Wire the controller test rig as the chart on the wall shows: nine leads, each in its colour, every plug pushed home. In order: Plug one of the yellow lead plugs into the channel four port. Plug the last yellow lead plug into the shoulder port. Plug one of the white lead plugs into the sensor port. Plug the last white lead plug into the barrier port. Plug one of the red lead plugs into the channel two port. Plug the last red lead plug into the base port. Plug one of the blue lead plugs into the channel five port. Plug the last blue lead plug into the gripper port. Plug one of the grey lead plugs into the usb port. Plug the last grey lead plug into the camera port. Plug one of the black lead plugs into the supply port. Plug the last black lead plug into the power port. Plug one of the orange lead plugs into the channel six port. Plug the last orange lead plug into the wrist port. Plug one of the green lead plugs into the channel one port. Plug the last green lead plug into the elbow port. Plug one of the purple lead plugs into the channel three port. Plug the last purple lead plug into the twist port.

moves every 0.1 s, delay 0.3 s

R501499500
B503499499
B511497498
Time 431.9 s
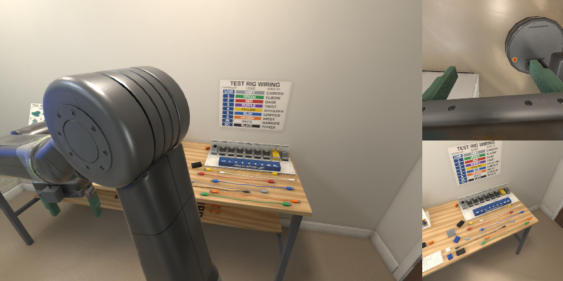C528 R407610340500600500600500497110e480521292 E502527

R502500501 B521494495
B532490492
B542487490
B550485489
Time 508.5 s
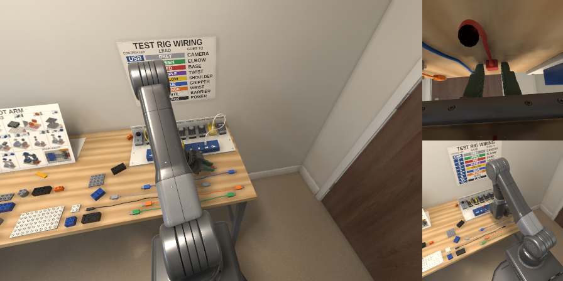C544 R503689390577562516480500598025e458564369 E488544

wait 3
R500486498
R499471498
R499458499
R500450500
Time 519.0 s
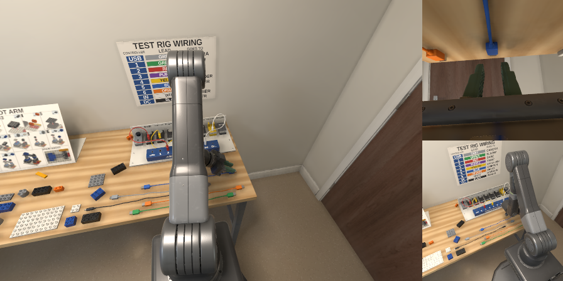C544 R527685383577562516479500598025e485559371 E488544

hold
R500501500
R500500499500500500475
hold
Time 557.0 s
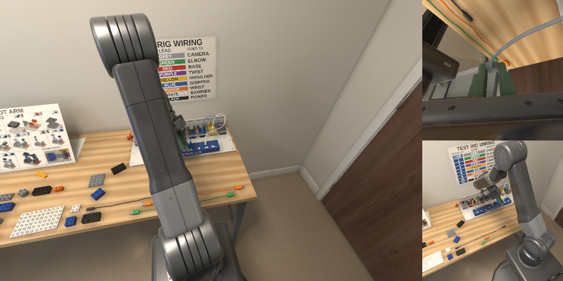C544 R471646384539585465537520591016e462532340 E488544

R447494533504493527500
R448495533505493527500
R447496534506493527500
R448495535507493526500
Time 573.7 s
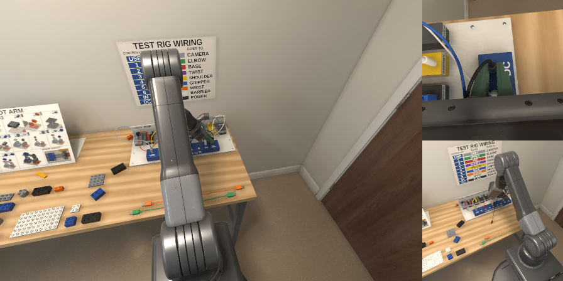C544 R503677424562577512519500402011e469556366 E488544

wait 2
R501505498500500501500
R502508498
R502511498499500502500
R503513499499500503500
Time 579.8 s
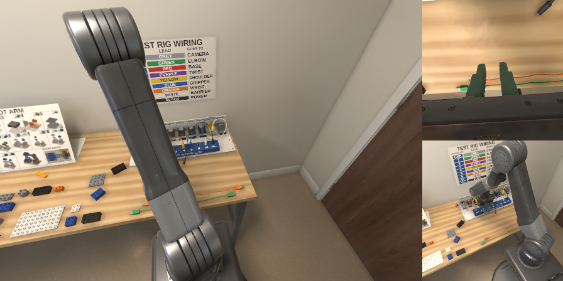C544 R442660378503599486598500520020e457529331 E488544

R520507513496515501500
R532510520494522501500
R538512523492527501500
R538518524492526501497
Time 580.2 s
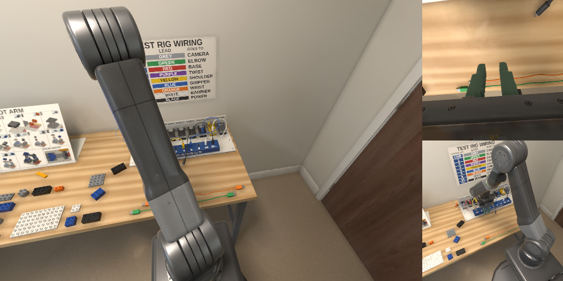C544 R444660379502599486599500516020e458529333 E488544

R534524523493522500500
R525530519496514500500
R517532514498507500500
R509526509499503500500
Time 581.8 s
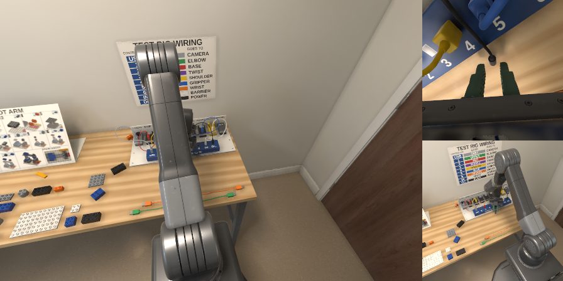C544 R466686397490596472594499465022e468551363 E488544

hold
hold
hold
R500499500500500500478
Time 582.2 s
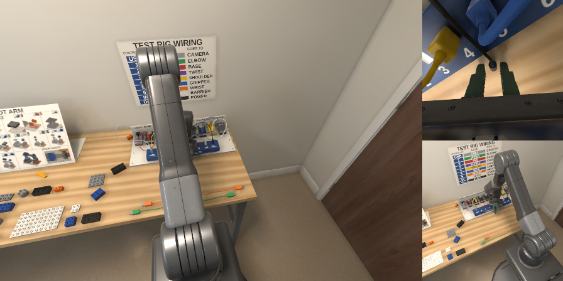C544 R466688397490596473594500465022e468553364 E488544

hold
hold
hold
hold
hold
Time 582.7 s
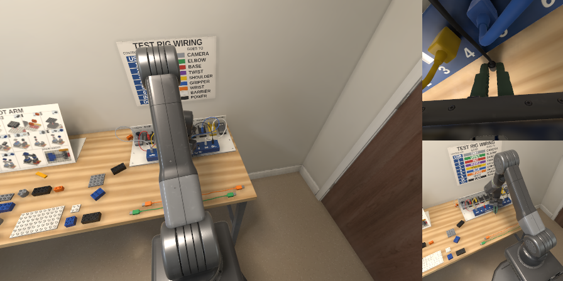C544 R466688397490596472594500465011e468553364 E488544

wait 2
R500487498
R500472498
R500457500
R501449501
R503446502501499501500
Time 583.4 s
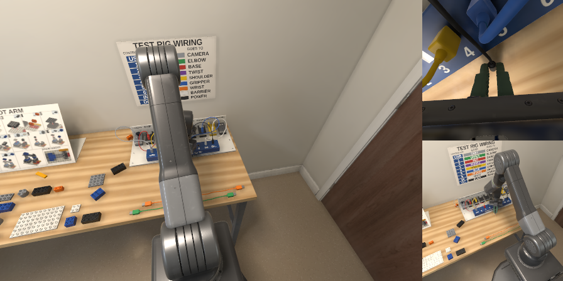C545 R466686396490596472594499465011e468551363 E488544

R506448504502496503500
R513452512504490507500
R520459521506483512500
R526472529510477515500
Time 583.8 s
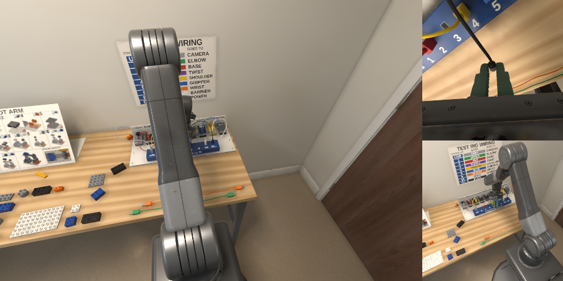C544 R466666397490596473594500466011e471539352 E488544

R531485533513474516500
R533492533514473516500
R533493532516472516500
R532493532518473515500
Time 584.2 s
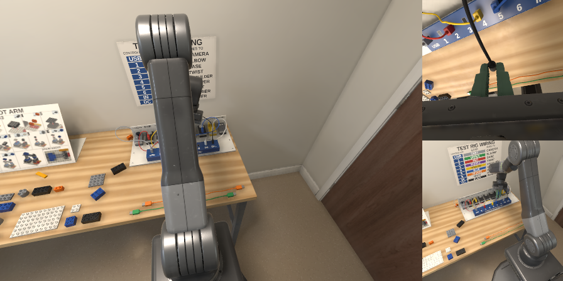C544 R476648408478596481598521495011e483534348 E488544

R532493532519473514500
R533493533520474513500
R533493534520474512500
R532493534522475511500
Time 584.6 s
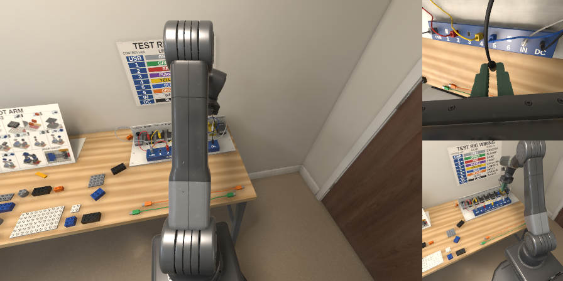C544 R488645420464593490586537534011e491537352 E488544

R531493535523476511500
R531494535524476510500
R530498535525477509500
R527511530523480508500
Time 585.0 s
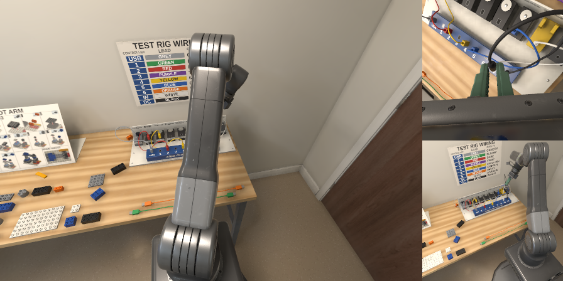C544 R504642437448585501554532578011e506548361 E488544

R522526523519485507500
R513539513512491504500
R505544504506497501500
R500546499
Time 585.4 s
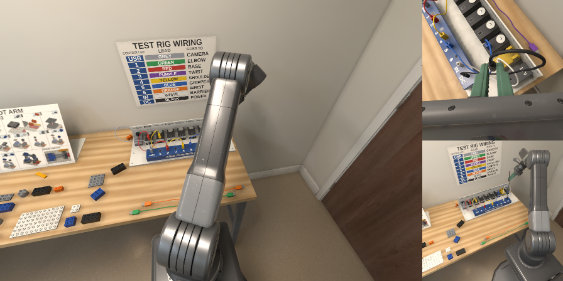C544 R517645451435576509523507597011e518564370 E488544

R500546497
R500536498500500500500
R500523498
R500510499
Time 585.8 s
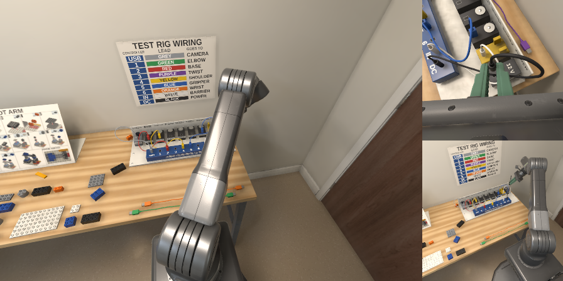C544 R519664453433573512518500598011e521575375 E488544

hold
R499499499
hold
hold
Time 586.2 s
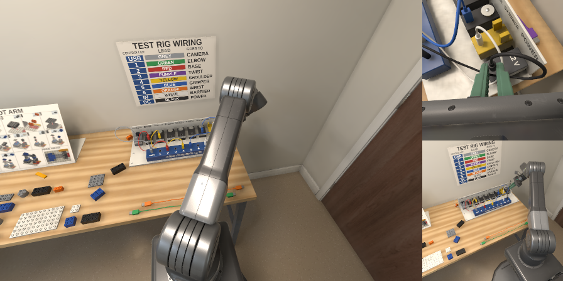C545 R519673453433573512517500598011e522579376 E488544

hold
hold
R498498498
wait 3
R497502500
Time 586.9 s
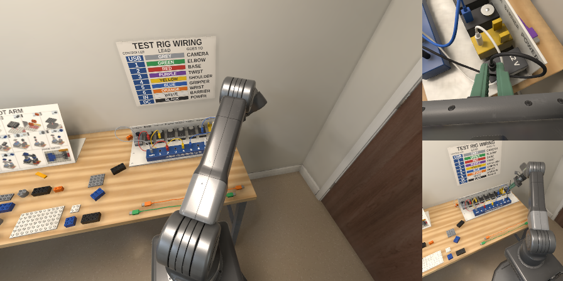C545 R519673453433573512517500598011e521579376 E488544

R496505500
R496505500
R498503499
R499502499
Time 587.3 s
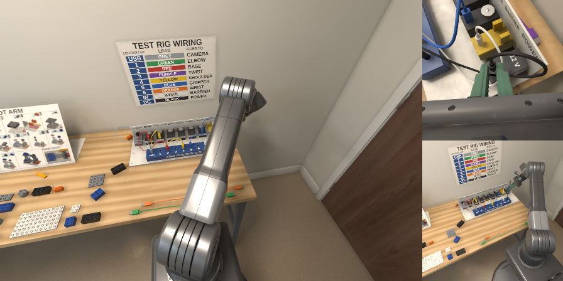C545 R518674453433573512517500598011e521580376 E488544

R499504499
R499504500
R499505500
hold
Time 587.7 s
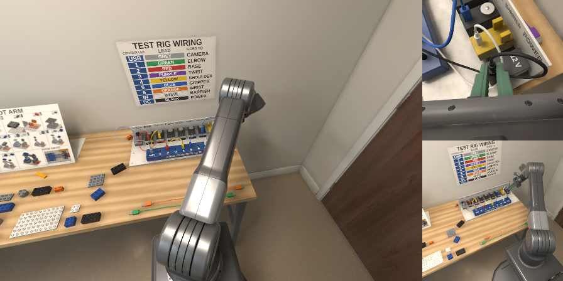C545 R518676453433573512517500598011e521580377 E488544

hold
R499503499
R499501499
R500500499
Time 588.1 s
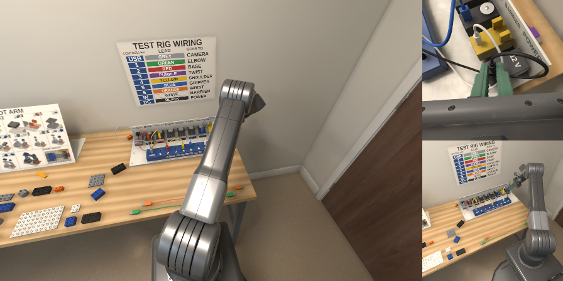C544 R518676454432572512517500599011e521582378 E488544

hold
R500501498
R500502498
R500503498
R500504498
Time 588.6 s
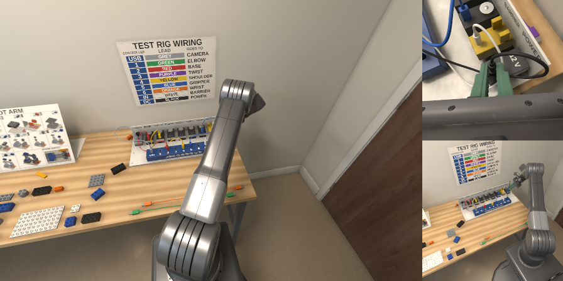C544 R518676454432573512517500598011e521581377 E488544

R499504499
hold
hold
R499505499500500499500
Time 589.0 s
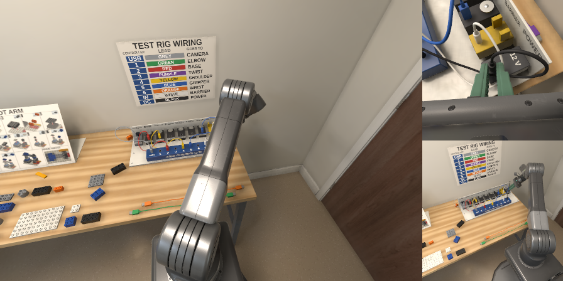C544 R518677454432573512517500598011e522582377 E488544

R498509500
R497512500500500498500
R497513500500500497500
R497511500
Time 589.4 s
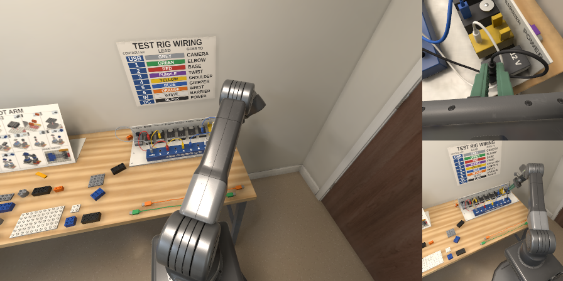C544 R518678454432573512517500599011e522583378 E488544

R498509500
R499505499500501499500
R500501498500501500500
R500500498
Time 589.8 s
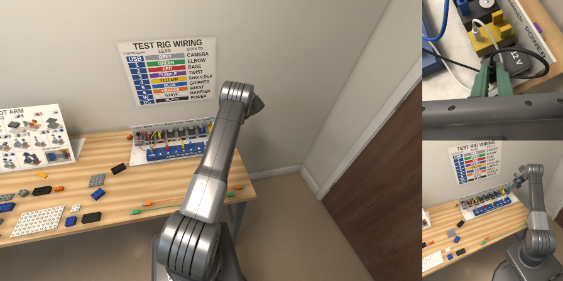C544 R518679454433573511517500599011e521583379 E488544

hold
hold
R499500499500500500514
R499500499500500500509
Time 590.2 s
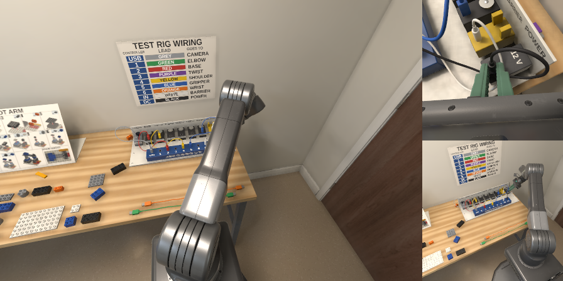C544 R518679453433573512517500599011e521582378 E488544

hold
hold
R499500498
hold
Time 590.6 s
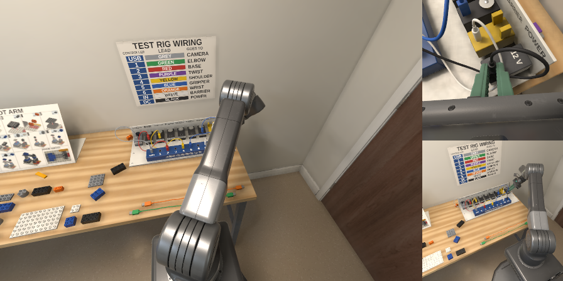C544 R518679453433573512517500599025e521583378 E488544

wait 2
R507491497
R515480495499500499500
R520464495499500492500
R518453497497500484500
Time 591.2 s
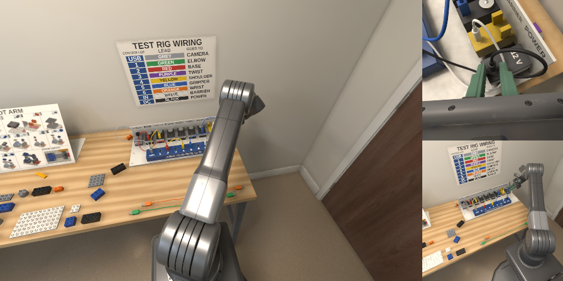C545 R518679453433573512517500598020e521582377 E488544

R513445499496500475500
R508443498494501468505
R497445488491506469500
R487455476489514475500
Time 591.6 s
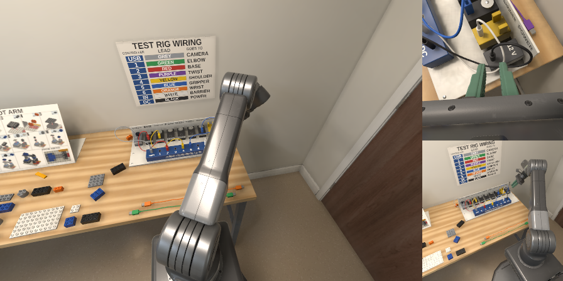C545 R526663452445583510518500598020e517568372 E488544

R475476462489523489500
R464496454490530502500
R459506450489533508500
R457507451488533509500
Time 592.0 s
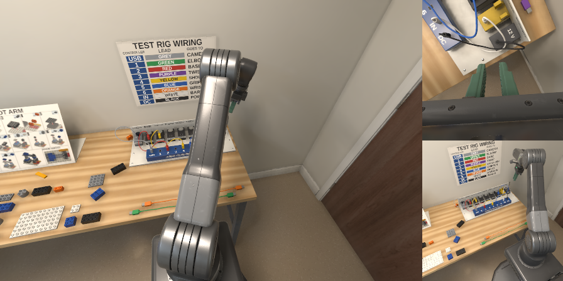C545 R524642446482598502532504595024e503549362 E488544

R456507451487533509500
R456506451487533509500
R455506451485532508500
R454506450484531508500
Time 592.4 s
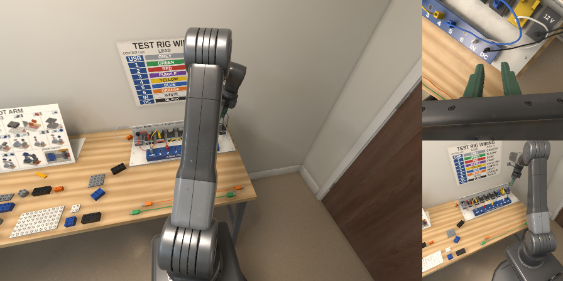C544 R507645425471596498571523567025e498537351 E488544

R455507451483531508500
R456506451482531508500
R456506452481530508500
R455506452480529508500
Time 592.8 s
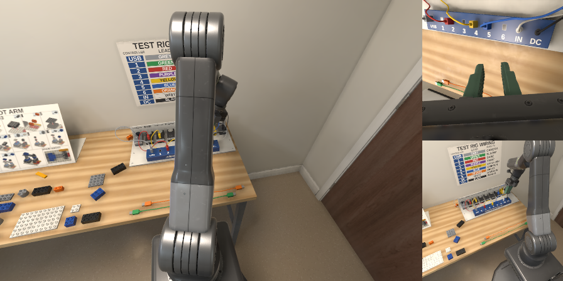C544 R491647407460591495587540527025e494531344 E488544

R455507451478529507500
R456506450477528507500
R458506451477527507500
R459506452476527506500
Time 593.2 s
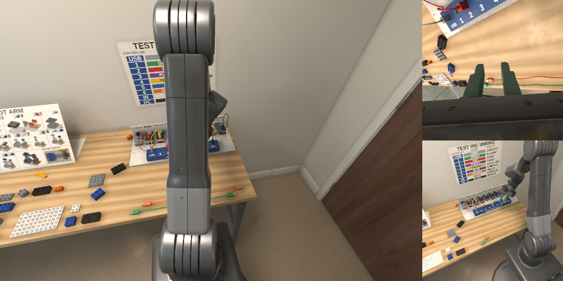C544 R470651385445583491581550469025e488526336 E488544

R458507453474526506500
R457510453474524506500
R458515455474523506500
R461522458475521505500
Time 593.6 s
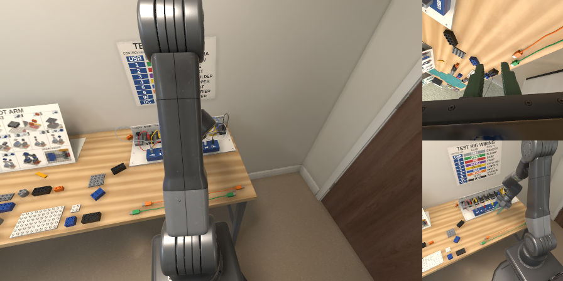C544 R454653367436576489559540430025e485524333 E488544

R471537468480515504500
R482548479487509503500
R493543490494505502500
R499530497
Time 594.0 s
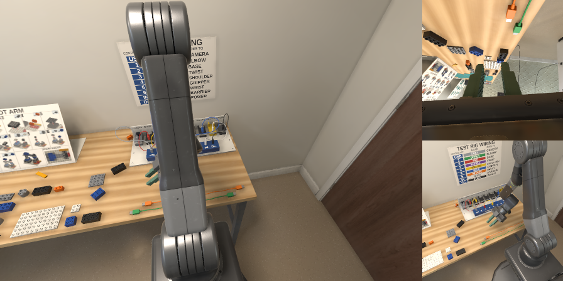C544 R435662347425564485525508403025e476533346 E488544

R501516499500500500500
hold
hold
hold
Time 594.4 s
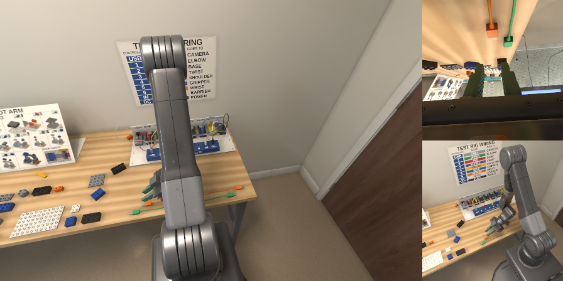C544 R432678343423562485519500402025e473548361 E488544

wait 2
R501500500
hold
R501500500
hold
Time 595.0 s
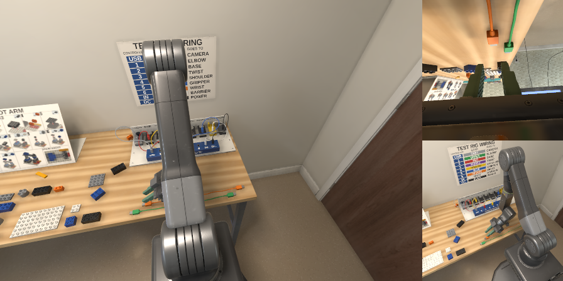C544 R432678343423562485519500402025e473548362 E488544

hold
R501510498
R502521497500499500500
R502522497
R501517498
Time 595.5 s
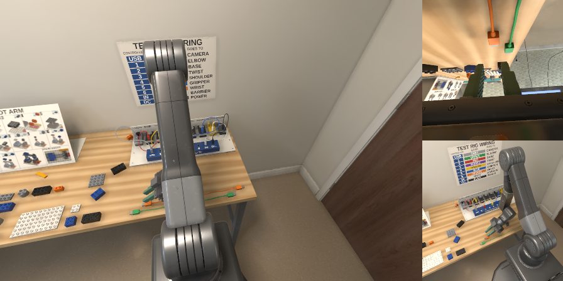C544 R433679343423562485519500402025e474549362 E488544

R501512497
R501509497
R500505498
R500502499
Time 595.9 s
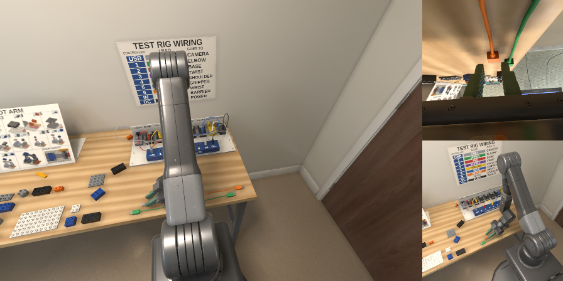C544 R433687342423562484520500402025e473558369 E488544

hold
R500499500500500500475
hold
R500500499
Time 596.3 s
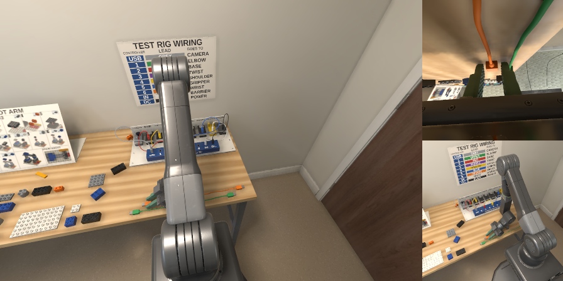C544 R433690342423562484520500402025e473561372 E488544

hold
hold
hold
R500486500
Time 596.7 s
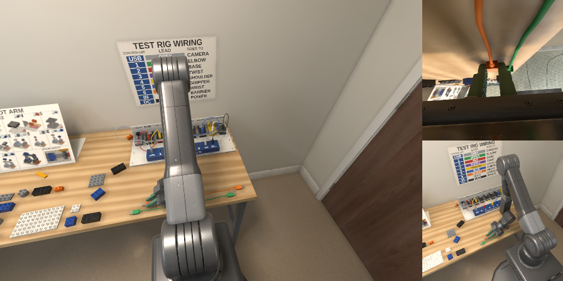C544 R433689342423562484520500402016e473561371 E488544

R501472502501500499500
R506461507502500494500
R513458516502500489500
R523466529503499481500
R530478539505499474500
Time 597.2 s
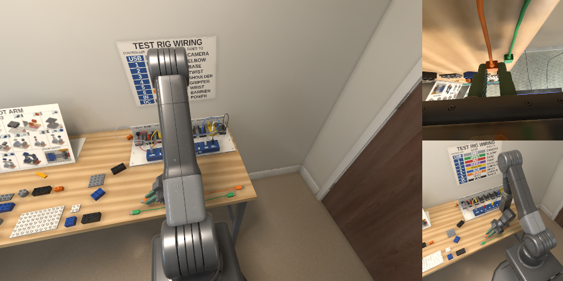C544 R434680343425564485520500402016e474548361 E488544

R534487547507500470500
R536491549507501469500
R535494551507501468500
R534495552507500468500
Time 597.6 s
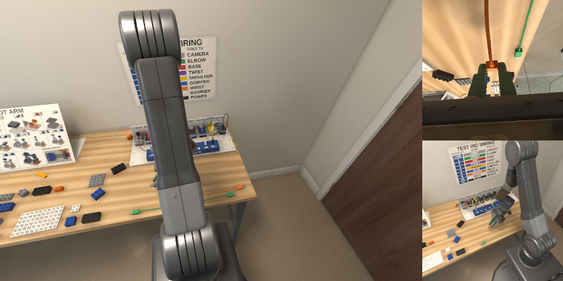C544 R444669356446583488521499402016e473531342 E488544

R534497552508500468500
R535497550508500468500
R536497549508500469500
R537495548508500469500
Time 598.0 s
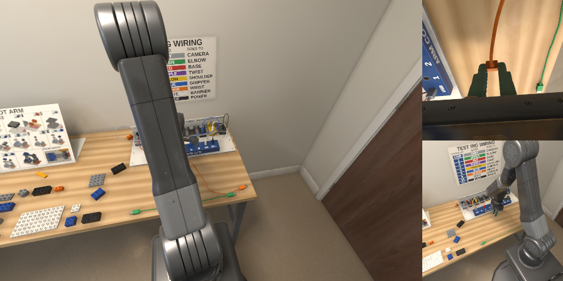C544 R459666378488599496520498402016e468527334 E488544

R536495547507500468500
R532497547507500469500
R525508546506500475500
R518519543504500482500
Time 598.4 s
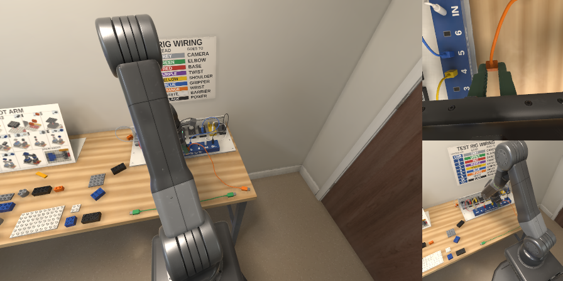C544 R476664401538592507519499402016e462536344 E488544

R510523530502500490500
R503519515501499496500
R500510505
R500504501
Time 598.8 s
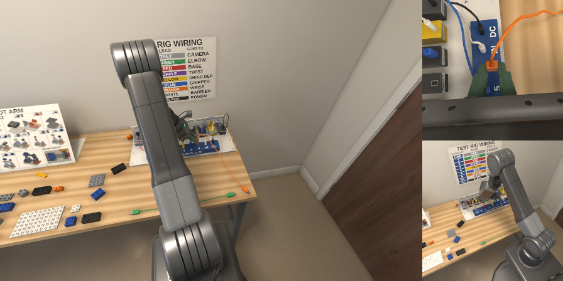C544 R483669417560579511519500402016e458547356 E488544

hold
hold
hold
hold
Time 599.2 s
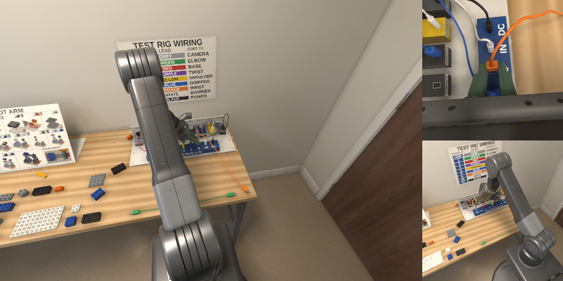C544 R483673420562578512520500402016e457553360 E488544

R501503500
R501506501
R501506501
R500505500
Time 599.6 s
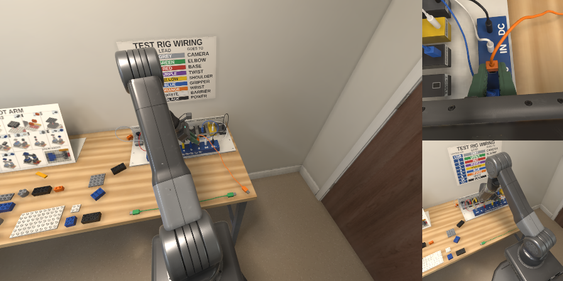C544 R483674420562578512519500402016e457553361 E488544

R500506500
R500507500
R500506500
hold
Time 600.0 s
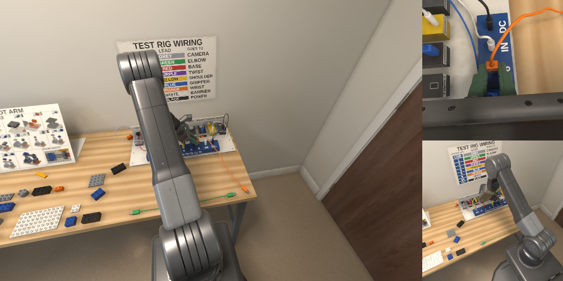C544 R483676420562578512519500402016e457555362 E488544

hold
R501497500
R501492499
R501488499
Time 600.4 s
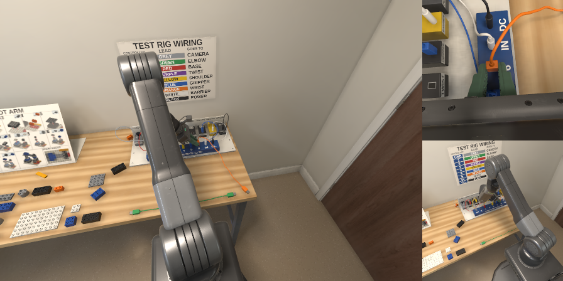C544 R483677421562577512519500402016e456556363 E488544

R501488500
R501493500
hold
R500499499
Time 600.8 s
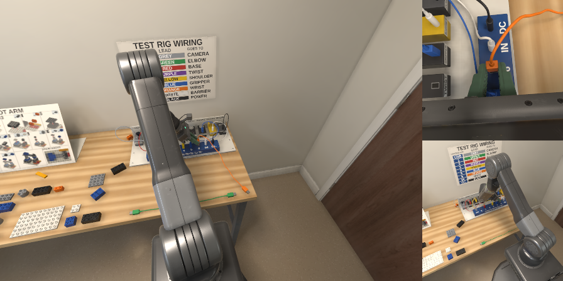C544 R483674420562578512520500402016e457554361 E488544

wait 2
R500501498
R500503498
R500505498
R500506499
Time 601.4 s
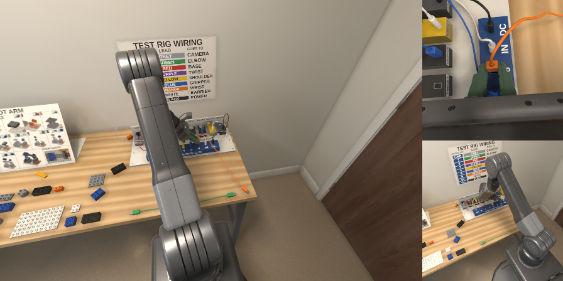C544 R483673421562578512520500402016e457553361 E488544

R500505501
hold
R500501500
R499501499
